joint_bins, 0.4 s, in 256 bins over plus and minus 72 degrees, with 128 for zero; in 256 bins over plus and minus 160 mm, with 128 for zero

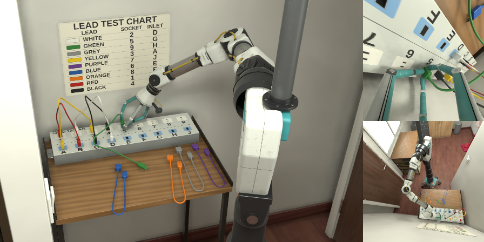R joints 36 80 -69 78 107 -24 -46, 527 -661 881, 56 10 -82, 72 43 55, 13, tips 0 -4 194, 16 7 198, -16 7 198. Torso joints 518. Base. Camera 100 1110 2116, 9 -83 -56, -99 -12 3

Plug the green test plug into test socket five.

128 130 128 131 127 128 130 21 128 128 128 128 128 128 128 128 128 128 128 128 128
